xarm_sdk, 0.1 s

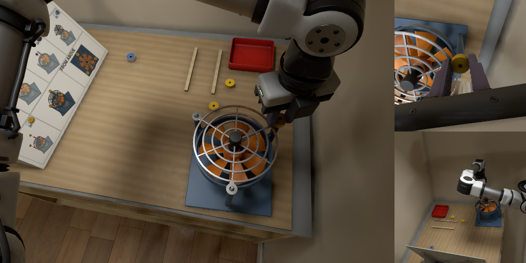R 506 -383 189, 0 0 -100, 23 -97 0, 26. Base. Camera 274 -255 605, 44 7 -90, 2 -100 -6
arm.set_servo_cartesian([505.7, -382.6, 189.2, 179.8, 0.1, 13.1])
arm.set_gripper_position(202)
base.move(0.0, 0.0, 0.0)

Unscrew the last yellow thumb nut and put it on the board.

arm.set_servo_cartesian([504.8, -382.5, 188.1, 180.0, 0.2, 37.4])
arm.set_gripper_position(318)
base.move(0.1, 0.0, 0.0)
